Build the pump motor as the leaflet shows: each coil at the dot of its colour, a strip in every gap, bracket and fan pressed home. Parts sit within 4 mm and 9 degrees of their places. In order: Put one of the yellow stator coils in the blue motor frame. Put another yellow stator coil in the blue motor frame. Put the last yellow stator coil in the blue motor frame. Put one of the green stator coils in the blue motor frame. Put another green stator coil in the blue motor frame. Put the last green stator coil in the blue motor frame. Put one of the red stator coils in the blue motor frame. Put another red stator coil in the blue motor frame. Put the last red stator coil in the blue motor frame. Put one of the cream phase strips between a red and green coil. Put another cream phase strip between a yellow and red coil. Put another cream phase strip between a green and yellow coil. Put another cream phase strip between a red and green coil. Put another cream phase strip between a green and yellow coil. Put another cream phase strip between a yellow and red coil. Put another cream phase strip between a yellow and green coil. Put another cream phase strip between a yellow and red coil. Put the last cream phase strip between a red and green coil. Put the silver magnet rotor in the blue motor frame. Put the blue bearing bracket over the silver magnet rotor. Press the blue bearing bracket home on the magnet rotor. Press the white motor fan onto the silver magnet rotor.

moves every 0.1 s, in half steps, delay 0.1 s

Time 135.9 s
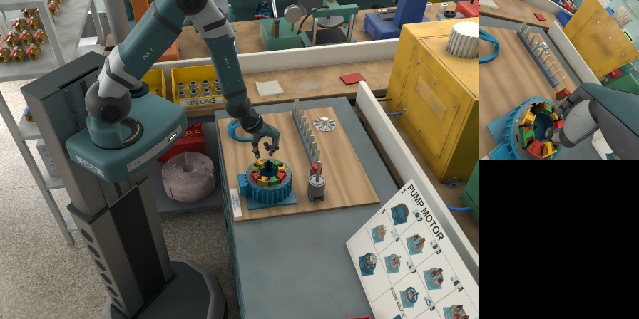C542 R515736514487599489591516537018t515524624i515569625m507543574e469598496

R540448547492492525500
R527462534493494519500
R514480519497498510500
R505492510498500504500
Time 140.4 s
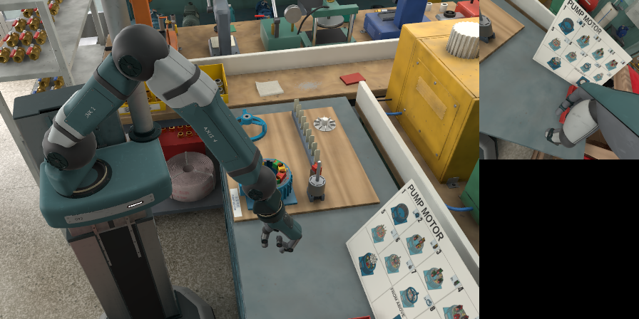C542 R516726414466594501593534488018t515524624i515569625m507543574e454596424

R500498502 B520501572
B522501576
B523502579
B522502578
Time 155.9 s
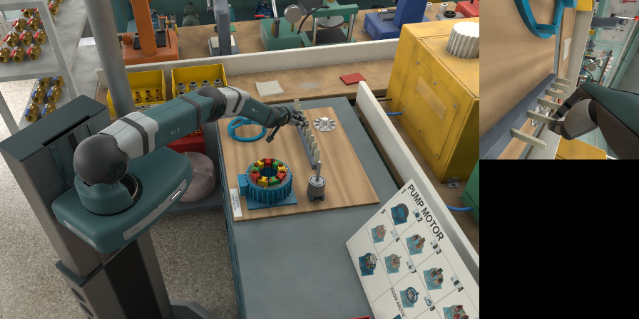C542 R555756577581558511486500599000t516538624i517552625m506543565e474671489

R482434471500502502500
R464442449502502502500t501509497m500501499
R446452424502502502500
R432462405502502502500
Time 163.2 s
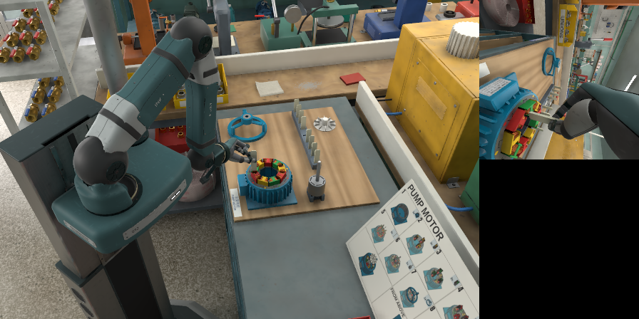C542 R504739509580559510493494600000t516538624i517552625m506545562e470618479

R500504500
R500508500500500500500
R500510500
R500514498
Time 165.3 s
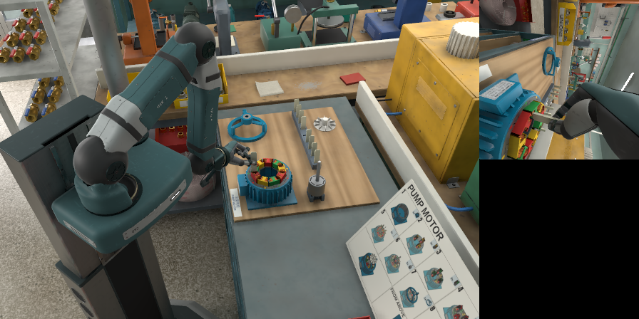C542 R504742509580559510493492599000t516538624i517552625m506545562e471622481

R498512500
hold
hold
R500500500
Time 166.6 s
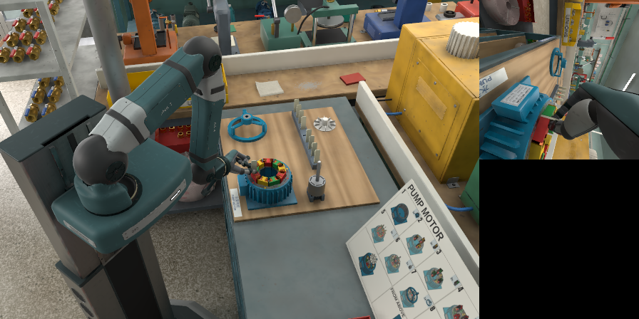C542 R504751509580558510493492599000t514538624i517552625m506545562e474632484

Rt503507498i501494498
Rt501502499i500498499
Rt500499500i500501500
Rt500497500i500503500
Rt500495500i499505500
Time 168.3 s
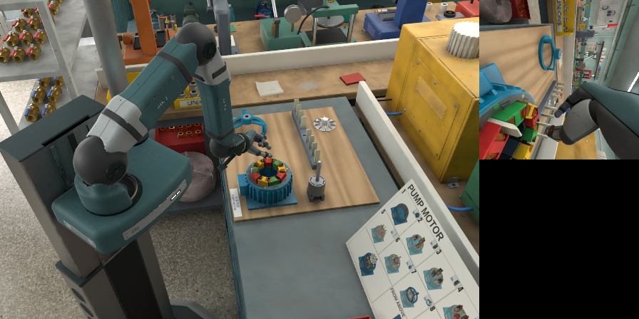C542 R519745526574567506498493600011t516528624i515564625m506544574e472622481

R582514594497506516500
R584514596497506516500
R582516596497506516500
R580516596497506516500
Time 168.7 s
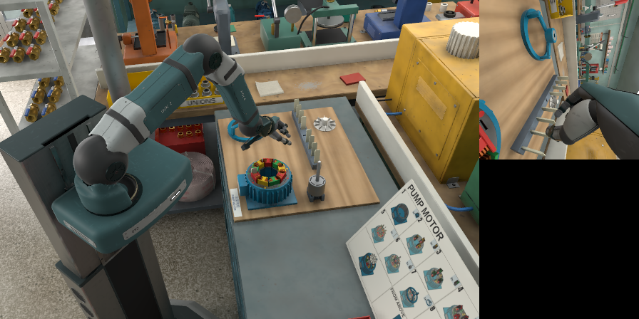C542 R538749545566575500504496600011t515528624i515565625m506544574e474630483

R575514590497506514500
R569514583499506512500
R551512564499504508500
R534508543500502506500
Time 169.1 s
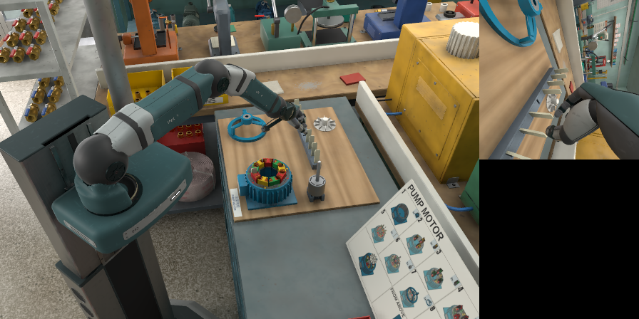C542 R554752563558581495509500600011t515528624i515565625m506544574e478649486

R516502523
hold
R498500502500500500500
R498502500500500500500
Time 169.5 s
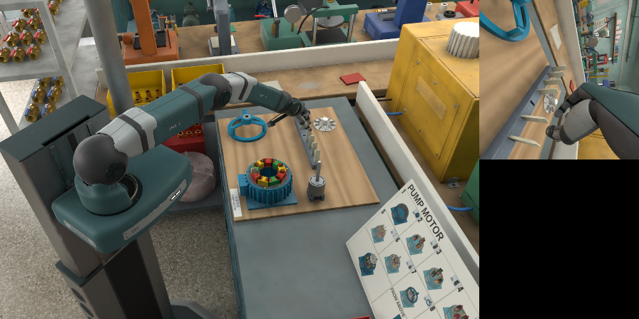C542 R557752567556583494510500600011t515528624i515565625m506544574e478659486

hold
R498502500
R498514500
R498528500
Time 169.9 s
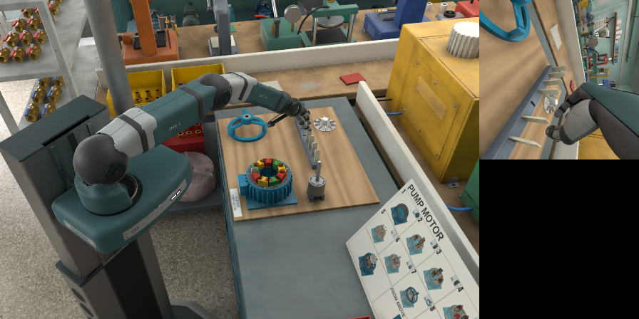C542 R557753567556583495510500600011t515528624i515565625m506544574e478659487

R498532500
R500526500
R500514500
hold
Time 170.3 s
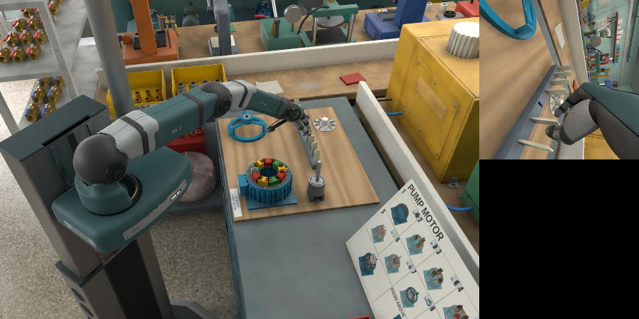C542 R557759567556583494510500600011t515528624i515565625m506544574e478666486

hold
Rt500505500i500496500
hold
Rt499505500i500496500
Rt500505500i501496500
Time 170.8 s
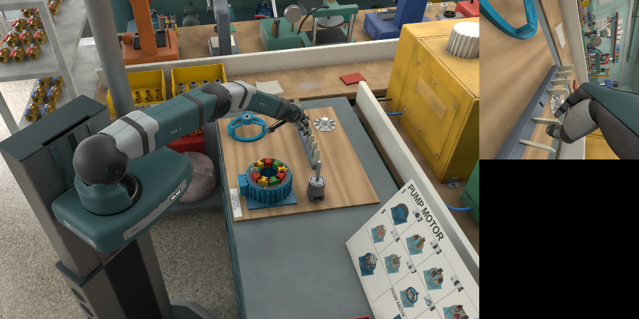C542 R557759567556583495510500600006t515532624i515562625m506544574e478666486

Rt500504500i501496500
Rt500504500i500496500
Rt500505500i500496500
Ri500496500
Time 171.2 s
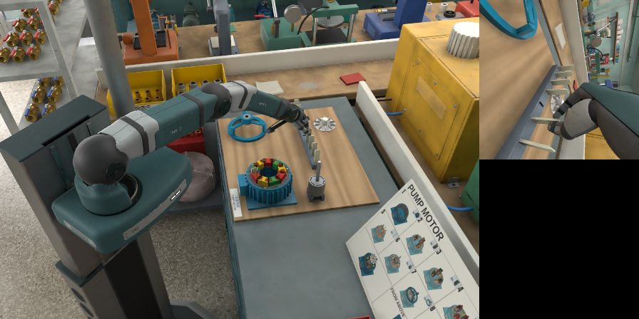C542 R557759567556583495510500600000t515537624i516558625m506544574e478666486

Ri501496500
Ri500498500
Rt501506498i501496498m500500499
Rt501510497i501492497m500500497
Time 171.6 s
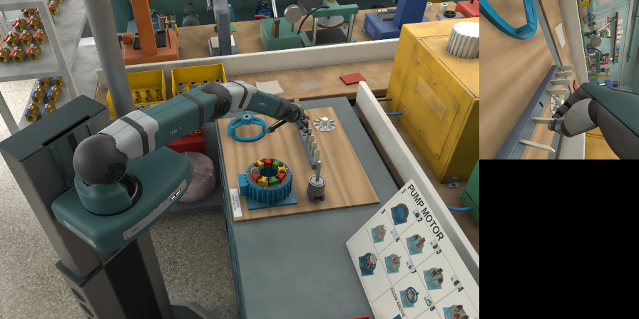C542 R557759567556583495510500600000t515539625i516555626m506544574e478666486

Rt501512496i502490496
Rm500500497
Rm500500497
Rm500500497
Rm500500497
R500496500
R500474500m500500497
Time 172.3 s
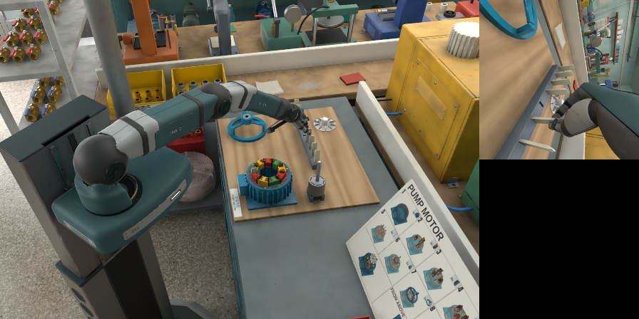C542 R557759567556583495510500600000t515540624i517554625m506544568e478666486

R500450502
R498436500
R498432496500500500500m500500497
R493430483
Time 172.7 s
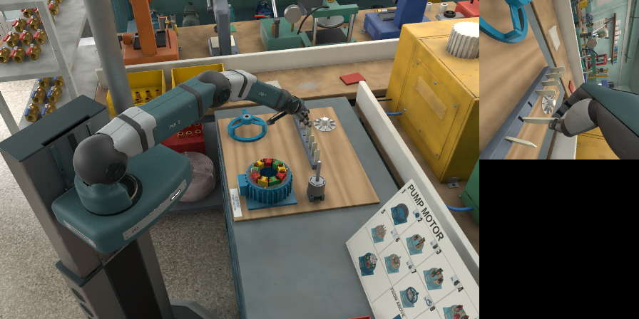C542 R557751568556582495510500600000t515540624i517554625m506544566e478657487

R485432465500502500500
R473440442502504500500
R464452423502504498500
R457464407502506498500
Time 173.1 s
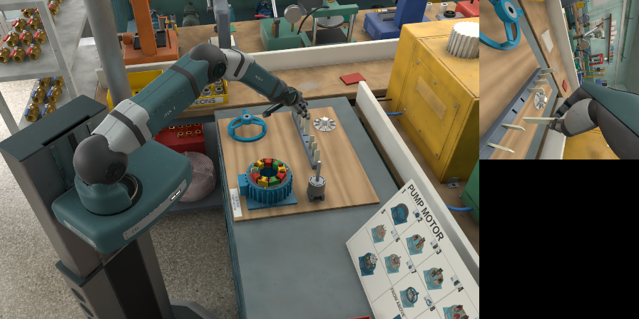C542 R552735559557582495511498599000t515540624i517554625m507544563e476637484

R454472397502508500500
R447478392502508500500
R445482386502508498500
R447484382504508498500
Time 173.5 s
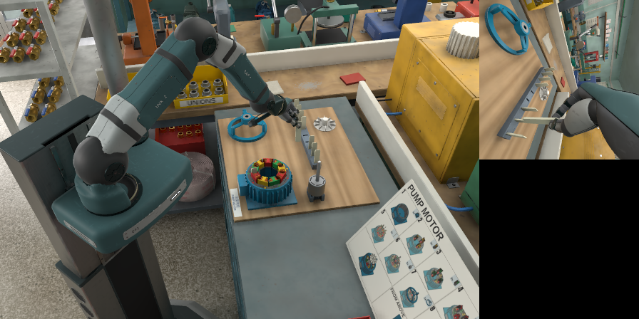C542 R541729537558581495516495599000t515540624i517554625m507544563e473617476

R447488382502510498500
R451498390502510500500
R458510405502510500500t502511496m500501499
R473524434
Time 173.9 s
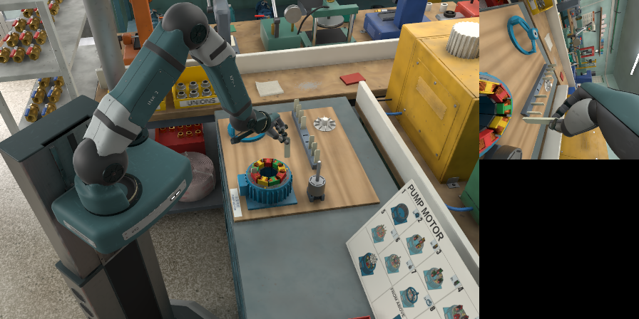C542 R530727514559580493522492597000t515540624i517554625m507544563e469605467

R487532463500504498500
R497524482
hold
hold
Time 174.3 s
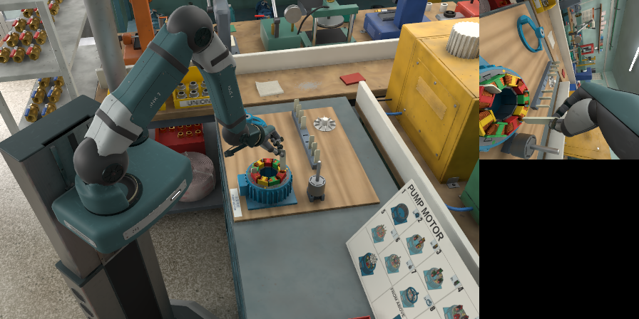C542 R527732507560580492524492597000t516541624i517555625m507545562e471606466

hold
R506502500504506506500
R510506499509512509500
R508506499
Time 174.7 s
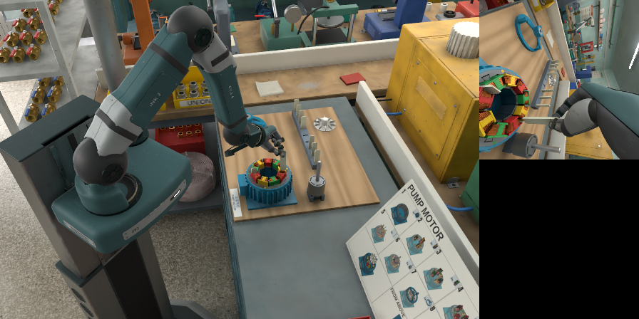C542 R527733507557582492527490596000t516541624i517555625m507545562e472606466

R502506498
R498508498
R498510500
R500514500
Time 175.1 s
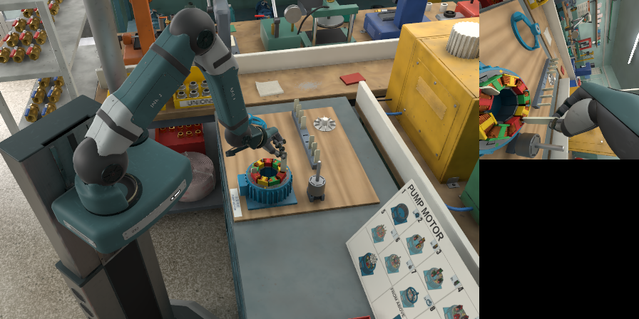C542 R528734507556583492530489595000t516541624i517555625m507545562e473607466

R500516500
R500512500
hold
hold
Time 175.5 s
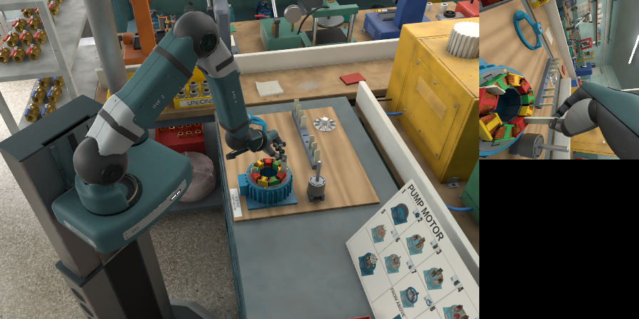C542 R528737507556583492530489595000t516541624i517555625m507545562e474610467

hold
R500516500
R500536500
R500548500
R500550500
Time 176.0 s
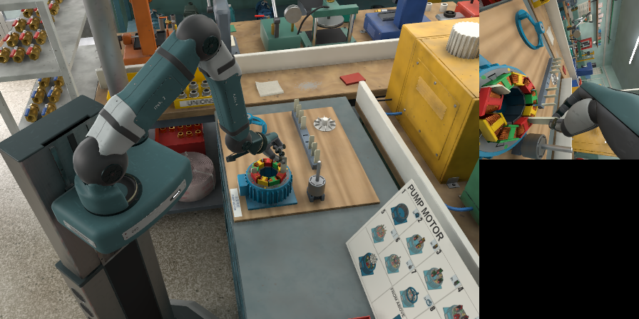C542 R528741507556583492530489595000t516541624i517555625m507545562e476613469

R498546500
R498538500
R498522500
Rt502509497
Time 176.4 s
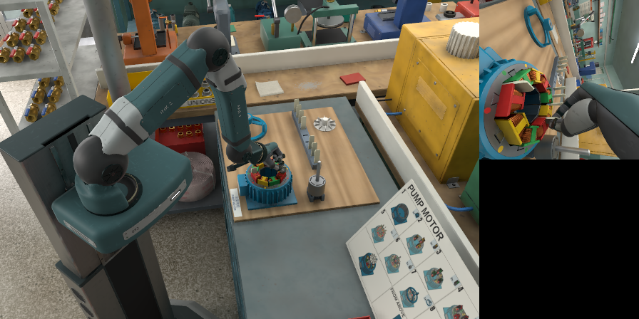C542 R528751507556583492530489595000t515541624i517555625m507545562e480622472

hold
hold
Rt502504499i500494498
Rt500501500i500500501
Rt500498500i500502500
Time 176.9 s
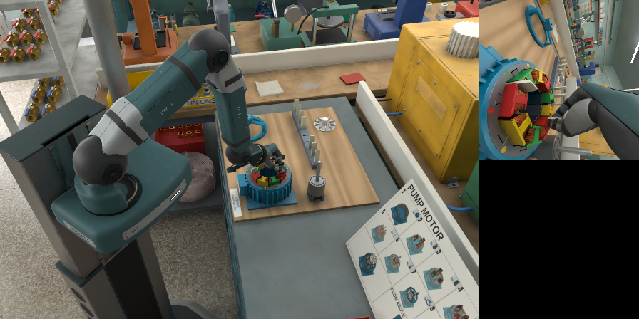C542 R528751507556582492529489595000t514542624i516556625m507545562e480622472

Rt500495500i500503499
Rt501494500i500504499
hold
Rt502495501i500504500
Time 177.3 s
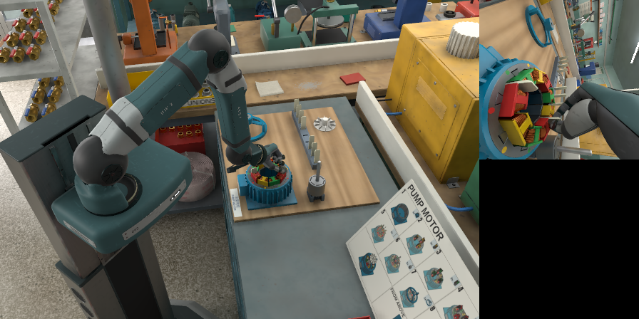C542 R528751507556582492529489595000t513540623i516558625m507545562e480622472

Rt502495501
R500490502500500502500t502494501
R502468504t503494502i500502501
R514458523500500502500i500499500m500500502
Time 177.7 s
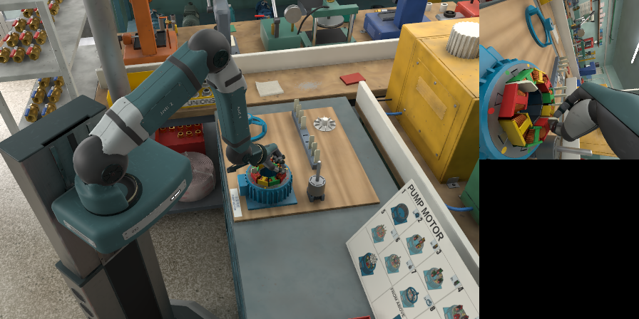C542 R528751507556583492529489595000t513538623i516562625m507545562e480622472

R532468552498498506500t500499500m500500504
R551488582497496508500t500496500i499502500m500499508
R564506603497496508500m500499505
R569518615497496510500t500496500i499503500
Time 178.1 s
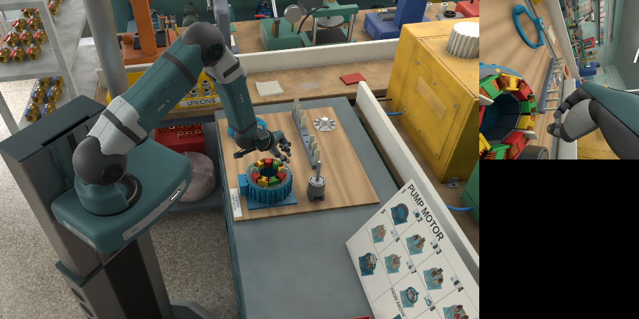C542 R534744517553585492529491595006t515532624i516562625m507544566e477619472

R569522617497496510500m500499504
R565522615497498510500
R563522611497498510500
R554520594497498508500m500500502
